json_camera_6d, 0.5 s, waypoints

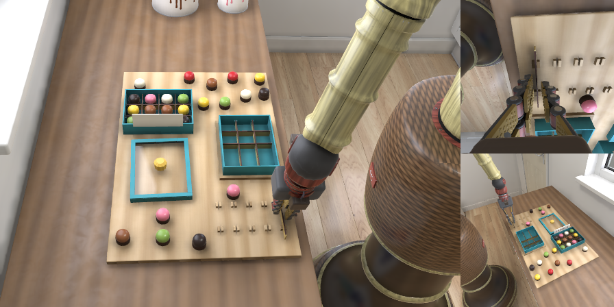R 114 117 1118, -9 41 91, -99 1 -10, 13. Base. Camera 1722, 7 -67 -74
{"arm": {"position": [0.114, 0.117, 1.118], "rotation": [0.053, 0.913, -0.405, -0.994, 0.011, -0.104], "gripper": 0.013}, "base": [0.000, 0.000, 0.000]}

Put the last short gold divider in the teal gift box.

{"arm": {"position": [0.113, 0.118, 1.122], "rotation": [0.052, 0.913, -0.405, -0.994, 0.010, -0.105], "gripper": 0.000}, "base": [0.000, 0.000, 0.000]}
